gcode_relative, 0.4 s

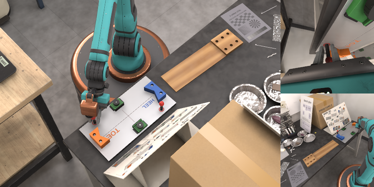R 252 -535 34, 20 -57 -80, 94 34 0, 23. Camera 861 -1051 1528, -29 42 -86, 85 52 -4

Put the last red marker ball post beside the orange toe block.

G91 G1 X-1.5 Y5.3 Z8.3 A0.1 B-0.2 C0.0 S28.0
